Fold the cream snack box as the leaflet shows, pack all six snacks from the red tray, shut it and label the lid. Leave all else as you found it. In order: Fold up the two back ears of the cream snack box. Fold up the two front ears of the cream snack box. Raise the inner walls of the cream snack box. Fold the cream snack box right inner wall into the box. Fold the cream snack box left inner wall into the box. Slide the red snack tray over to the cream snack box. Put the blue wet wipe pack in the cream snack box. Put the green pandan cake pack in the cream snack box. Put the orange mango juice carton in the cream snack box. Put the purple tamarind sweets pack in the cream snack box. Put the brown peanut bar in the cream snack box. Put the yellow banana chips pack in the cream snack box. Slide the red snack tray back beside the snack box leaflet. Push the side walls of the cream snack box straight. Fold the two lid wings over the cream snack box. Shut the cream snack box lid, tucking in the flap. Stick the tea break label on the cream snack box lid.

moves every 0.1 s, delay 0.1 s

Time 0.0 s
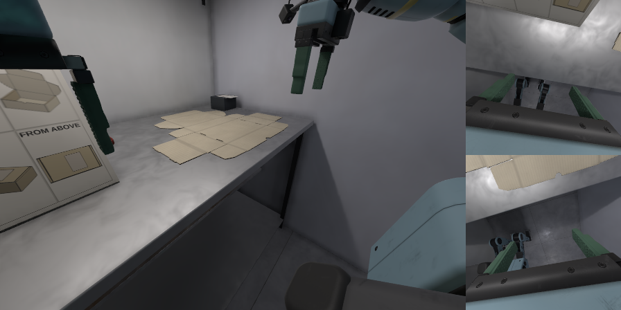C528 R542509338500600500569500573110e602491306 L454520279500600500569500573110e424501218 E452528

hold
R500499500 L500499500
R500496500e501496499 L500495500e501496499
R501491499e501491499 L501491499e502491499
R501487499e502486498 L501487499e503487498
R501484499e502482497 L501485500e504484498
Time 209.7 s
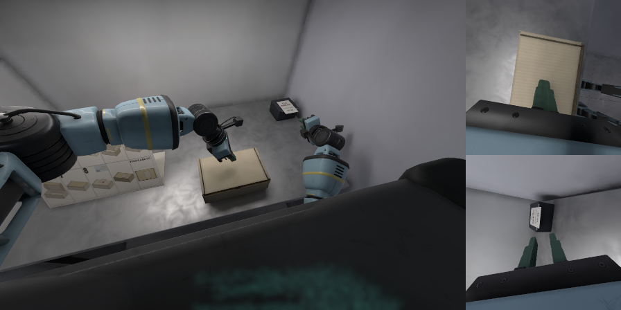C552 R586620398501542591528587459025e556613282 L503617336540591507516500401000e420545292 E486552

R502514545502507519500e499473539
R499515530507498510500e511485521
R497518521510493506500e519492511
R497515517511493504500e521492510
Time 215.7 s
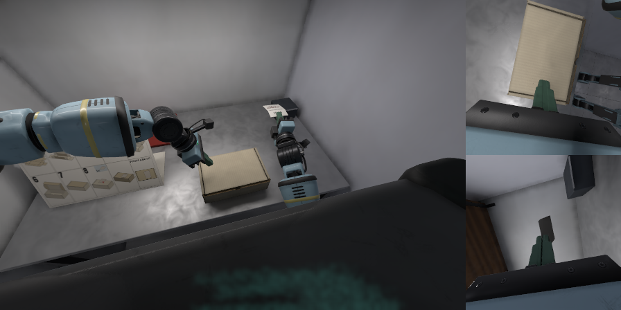C552 R549601380504496600499600504000e562624253 L482613329540591509522500402000e399539284 E486552

R481501479501502500500e513501490
R479502477501501500500e520501492
R478502475e525499496
R479501473501500500500e527498499
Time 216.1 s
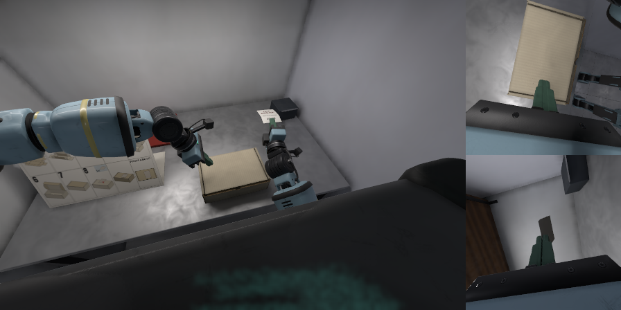C552 R540601371506495600500600505000e570625249 L482613329540591509522500403000e399539284 E486552

R480500473e526497500
R480501473500499500500e523496501
R481499473501498500500e520495501
R482500473501497500500e518496500
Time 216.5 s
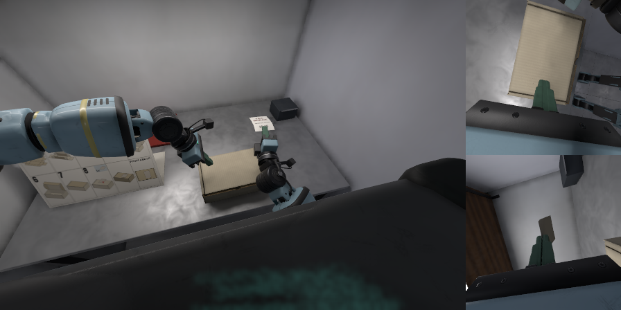C552 R531601359504494600499600506000e580623249 L482613329540591509522500403000e399539284 E486552

R484501474500496500500e516497500
R485499475500496500500e514497500
R487499476501497500500e511497500
R488499479501497500500e509497499
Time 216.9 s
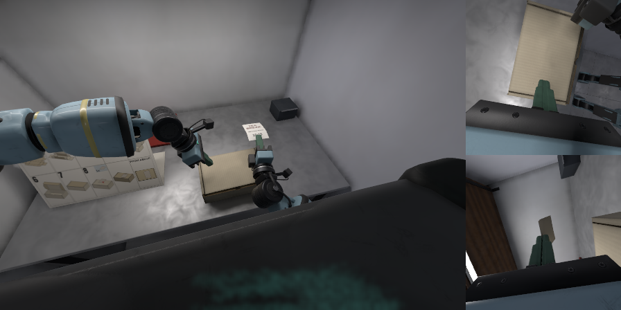C552 R525601348499493600499600507000e586622249 L482613329540591509522500403000e399539284 E486552

R490500482500497500500e507498498
R493499485500497500500e506498498
R495499489e504499499
R497499494500499500500e502500500
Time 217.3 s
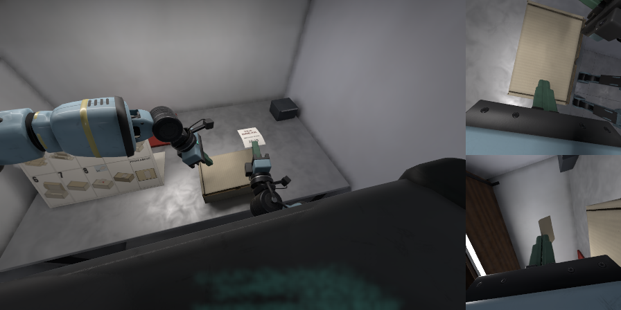C552 R521601341495493600499600507000e589621248 L482613329540591509522500403000e399539284 E486552

R498499497e501500500
hold
hold
hold
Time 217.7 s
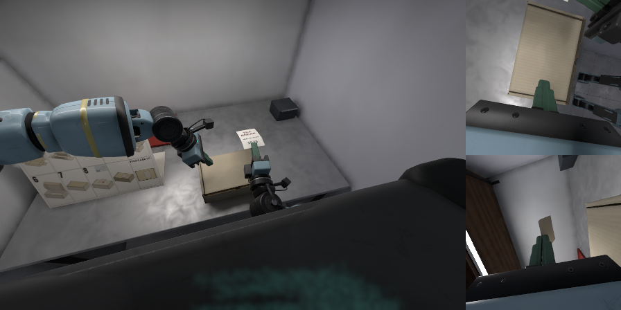C552 R521601341495493600499600507000e589621248 L482613329540591509522500403000e399539284 E486552

R492511490496500499500 L510500510
R483522480493500498500 L521500520
R479526476491500498500 L526500524
R481525477491500498500e485505485 L526500523
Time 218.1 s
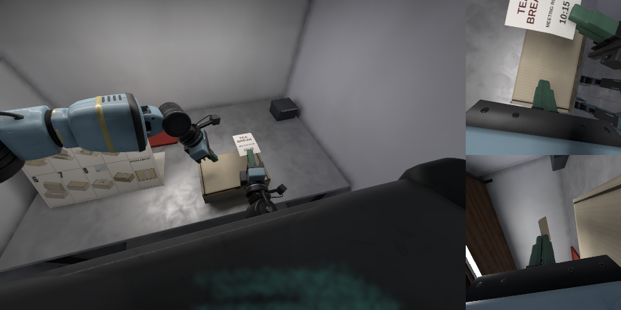C552 R515608334495502600501600498000e584623243 L490613336540591508522499402000e408541288 E486552

R484523480492500499500e488503488 L524502520
R488522483494500499500 L521506516
R493520488 L519510512
R497520492 L518515508
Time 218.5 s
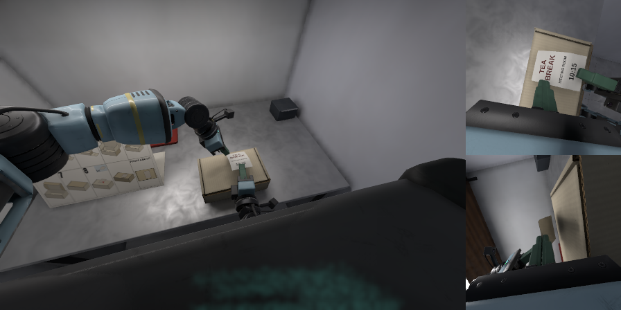C552 R509617327495511599502599489000e580624238 L499615343540591508522499402000e419545291 E486552

R499519495 L516518505
R500517496 L514517504e517508503
R500510498 L508511503
R501503499 L503503501
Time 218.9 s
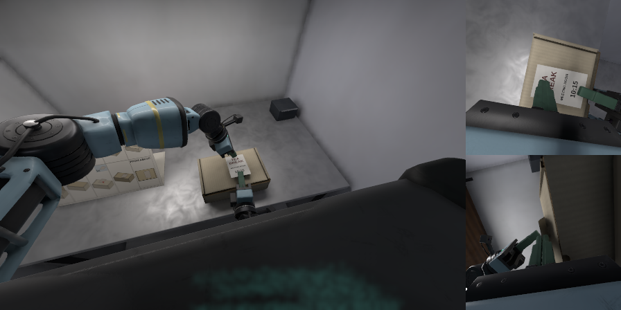C552 R509624325495510599502599490000e581624236 L505622344540591509522500402000e426549293 E486552

hold
hold
hold
hold
L500508500
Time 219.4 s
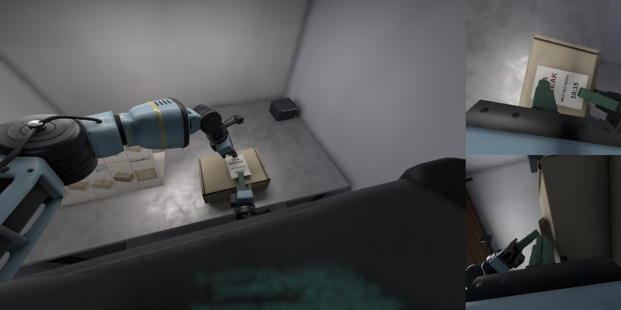C552 R509624325495511599502599489000e581624236 L505622344540591509522500403000e426549293 E486552

L499516500
L500517500
R500500500501500500514 L500511501
R500498500501500500509 L500506500
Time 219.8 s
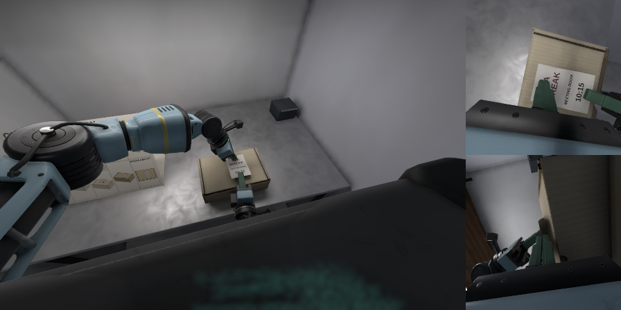C552 R509624325495510599502599490005e581624236 L505627345540591509522500402000e427553293 E486552

R500497500e501501504
Re504500511
Re507499517
R500498502500500500510e507497520
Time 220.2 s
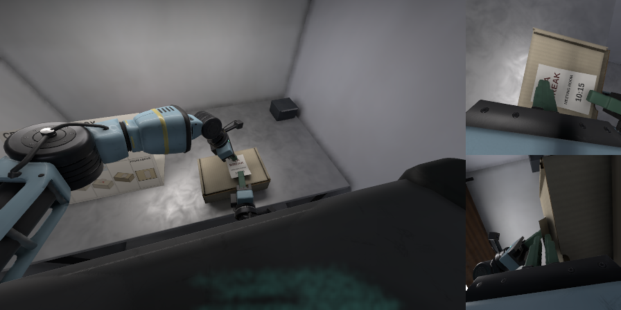C552 R509623325495510599502600490008e583623240 L505627345540591509522500403000e427553293 E486552

R500498501
R500496500
R501496489
R503496476 L500504499500500500516
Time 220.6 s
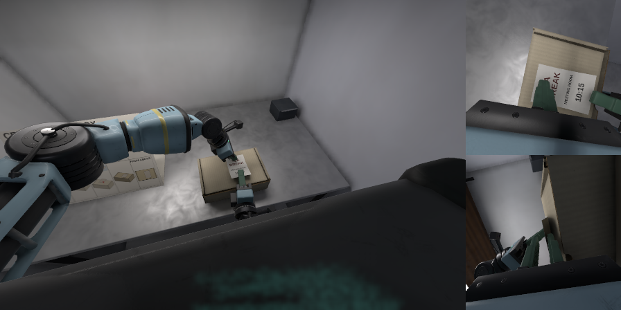C552 R509622323495510599502599490018e584623242 L505627345540591509522500403000e427553293 E486552

R515494476 L501497496
R532490488 L502487491500500501524
R544489501 L506485480e491481500
R549491506 L510492466e490481499
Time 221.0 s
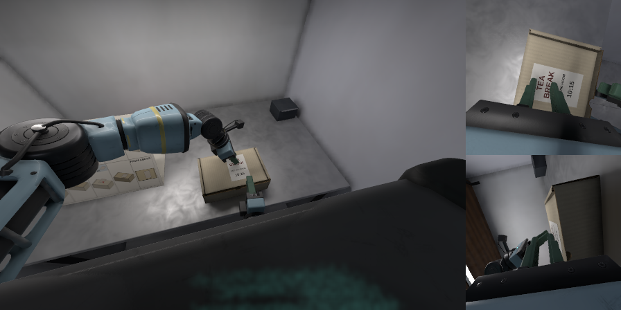C552 R521618317495510599502599490018e596619236 L506623340540591509522500403027e424549292 E486552

R544492506 L508503467e493490499
R536492506 L505507480
R530493507 L502512492
R526493507 L501513498
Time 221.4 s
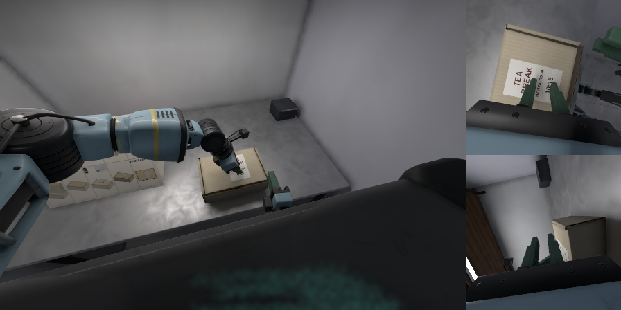C552 R538615319495510599502599490018e613609237 L508626330539591509522500403027e423547292 E486552

R517495505 L500510500
R507498502 L499504499
L488493496
L473478492
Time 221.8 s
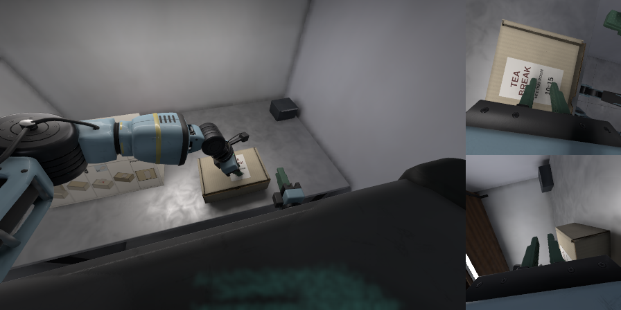C552 R542614320495510599502599490018e617606237 L507627329539591509522500402027e421547292 E486552

L463466491e462474488
L461464490e461473485
L462464490e462476482
L464465491e464480480
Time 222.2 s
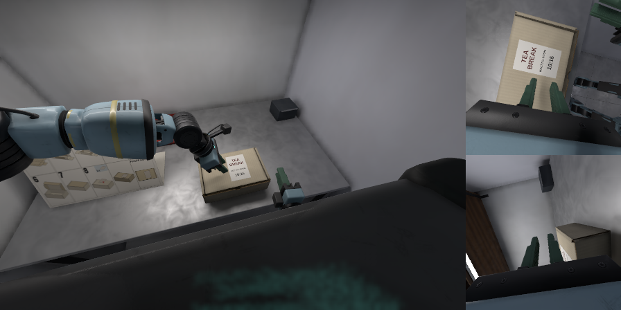C552 R542614320495510599502599490018e617606237 L490612326539591509522500403027e404537286 E486552

L475474494e476485485
L489490497
hold
hold
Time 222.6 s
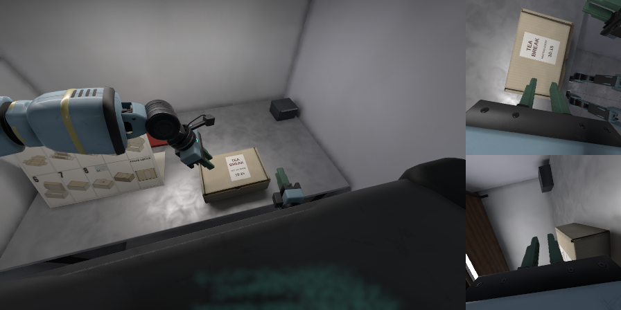C552 R542614320495510599502599490018e617606237 L484605324540591509522500403027e398533282 E486552

hold
hold
hold
hold
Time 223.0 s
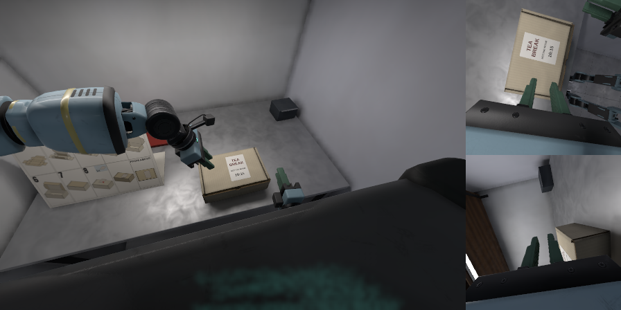C552 R542614320495510599502599490018e617606237 L484605324539591509522500402027e398533282 E486552

hold
hold
hold
hold
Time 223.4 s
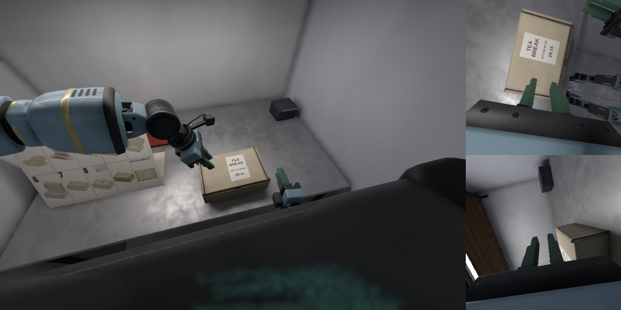C552 R542614320495510599502599490018e616606237 L484605324539591509522500402027e398533282 E486552

hold
hold
hold
hold
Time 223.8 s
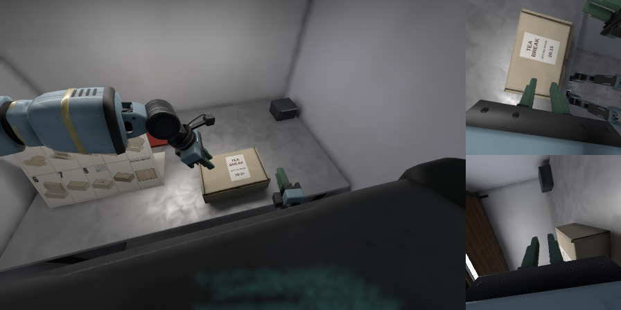C552 R542614320495510599502599490018e616606237 L484605324539591509522500402027e398533282 E486552

done
